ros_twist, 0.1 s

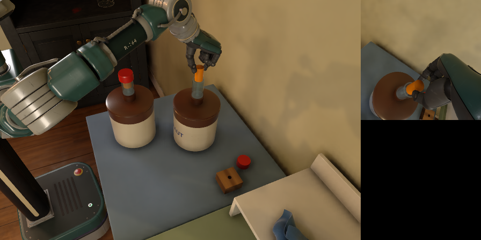R 565 -340 1057, -2 5 -100, 100 -9 -3, 9, tips 15 31 124, 15 64 125, 7 45 63, -10 42 56, -22 41 51. Camera 200 -848 1491, 35 59 -72, 87 -50 1

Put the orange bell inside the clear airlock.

twist: {linear: {x: 0.005, y: -0.004, z: -0.044}, angular: {x: 0.00, y: 0.00, z: 0.00}}
gripper: {position: 0.000}
thumb: {thumb_x: 0.000, thumb_y: 0.000, thumb_z: 0.000}
index: {index_x: 0.000, index_y: 0.000, index_z: 0.000}
middle: {middle_x: 0.000, middle_y: 0.000, middle_z: 0.000}
ring: {ring_x: 0.000, ring_y: 0.000, ring_z: 0.000}
little: {little_x: 0.000, little_y: 0.000, little_z: 0.000}
